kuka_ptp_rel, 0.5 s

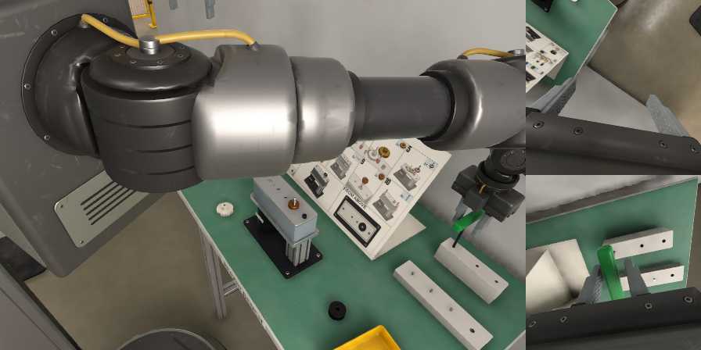R joints 84 46 -121 51 -59 18 -55, 561 -567 954, 0 0 -100, -41 -91 0, 34. L joints 117 18 -110 82 -83 27 150, 583 188 1256, 0 0 -100, 0 100 0, 110. Torso joints 902. Base. Camera -92 -473 1554, 61 41 -68, 55 -83 0

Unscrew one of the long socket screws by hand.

R: PTP_REL {A1 8.53, A2 6.47, A3 1.49, A4 13.91, A5 -6.42, A6 -5.29, A7 0.94}
L: PTP_REL {A1 -0.01, A2 -0.12, A3 -0.03, A4 -0.15, A5 -0.02, A6 0.04, A7 -0.05}
